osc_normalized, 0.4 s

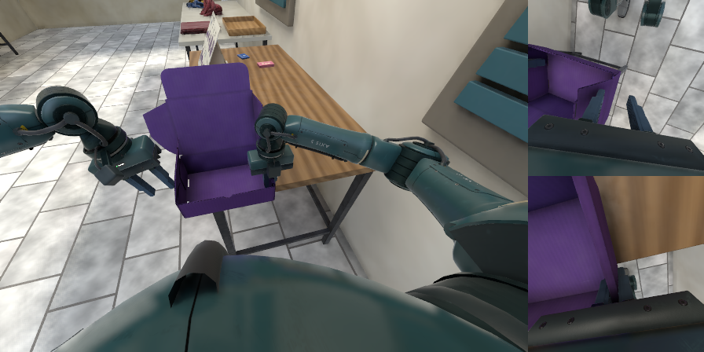R 449 -125 811, 0 0 -100, -1 -100 0, 9. L 435 146 899, 0 -26 -97, -1 97 -26, 40. Base. Head -14 49. Camera 104 -20 1254, 64 -16 -75, -25 -97 0

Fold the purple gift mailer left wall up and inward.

[0.000, 0.000, 0.000, 0.000, 0.000, 0.000, 1.00, 0.011, 0.008, -0.049, -0.113, 0.001, -0.014, -0.02, 0.000, 0.000, 0.000, 0.000, 0.000]
